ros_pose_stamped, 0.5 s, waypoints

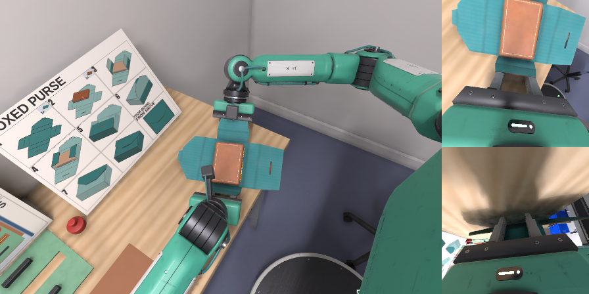R 510 -231 32, -22 61 -77, -94 -34 -1, 44. L 446 -80 24, 22 -60 -76, -94 -35 0, 44. Base. Camera 275 134 645, 34 -46 -82, -85 -52 -6
right_pose: {position: {x: 0.5099, y: -0.2314, z: 0.0323}, orientation: {x: -0.771, y: 0.537, z: 0.279, w: 0.198}}
right_gripper: {position: 0.0435}
left_pose: {position: {x: 0.4463, y: -0.0797, z: 0.0237}, orientation: {x: 0.770, y: -0.537, z: 0.282, w: 0.195}}
left_gripper: {position: 0.0440}
base: {forward: 0.0000, left: 0.0000, turn_left: 0.000}

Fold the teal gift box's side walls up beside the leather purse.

right_pose: {position: {x: 0.5108, y: -0.2343, z: 0.0263}, orientation: {x: -0.771, y: 0.537, z: 0.279, w: 0.198}}
left_pose: {position: {x: 0.4460, y: -0.0789, z: 0.0205}, orientation: {x: 0.770, y: -0.539, z: 0.281, w: 0.194}}
base: {forward: 0.0000, left: -0.0001, turn_left: 0.000}
